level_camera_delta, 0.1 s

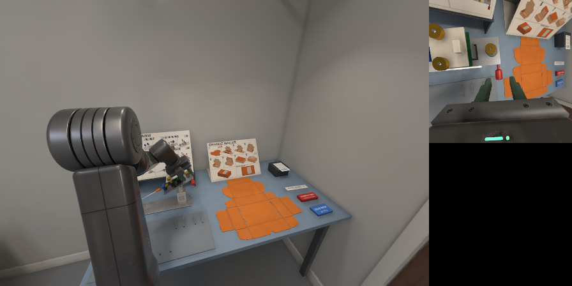R -139 459 621, 36 86 36, 86 -45 22, 40. Camera 707, 0 40 92, 100 0 0

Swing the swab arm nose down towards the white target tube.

R496469496500500500500
